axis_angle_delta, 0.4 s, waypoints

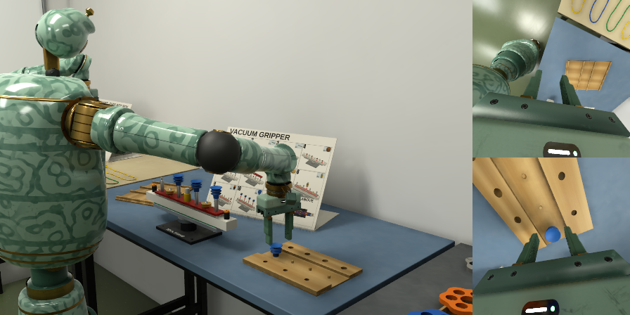R 459 -437 63, 1 0 -100, -98 19 -1, 51. L 283 345 289, -1 -1 -100, 98 18 -1, 37. Base. Camera -465 -1359 586, 63 74 -23, 76 -65 -1

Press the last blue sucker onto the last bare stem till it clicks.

right position: 0.1 1.1 -1.3; rotation: 0.20 0.98 0.00 0.5
base: 0.0 0.0 0.0
